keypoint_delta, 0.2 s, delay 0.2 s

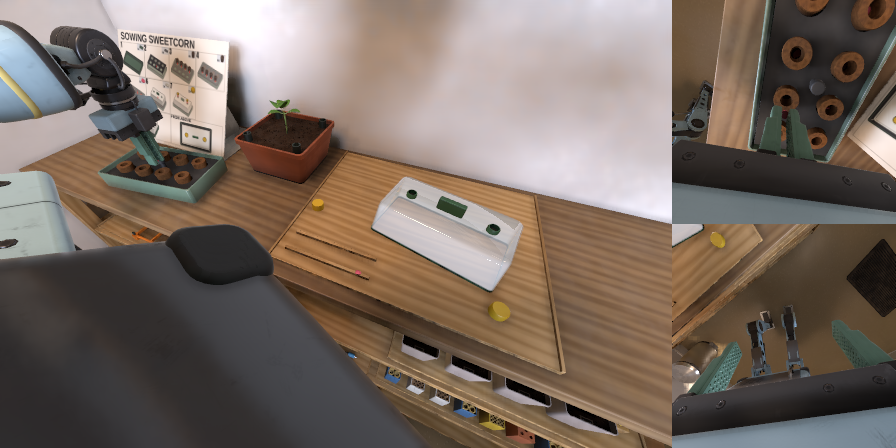R 239 140 -37, 0 100 0, 70 0 -72, 110. L -428 319 503, 0 100 0, 27 0 96, 8. Base. Head 46 48. Camera 411, 0 74 67, 100 0 0

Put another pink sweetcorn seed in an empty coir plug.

R500500500 L498519502498500496501500504
